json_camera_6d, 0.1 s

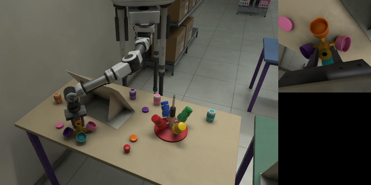R -348 189 1201, 2 81 59, 93 -23 29, 38. Base. Camera 926, -2 -81 -59
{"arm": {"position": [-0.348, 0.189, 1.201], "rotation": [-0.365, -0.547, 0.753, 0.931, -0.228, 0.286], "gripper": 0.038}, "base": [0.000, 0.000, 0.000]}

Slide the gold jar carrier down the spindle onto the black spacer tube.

{"arm": {"position": [-0.342, 0.164, 1.176], "rotation": [-0.398, -0.539, 0.742, 0.917, -0.247, 0.312], "gripper": 0.000}, "base": [0.000, 0.000, 0.000]}
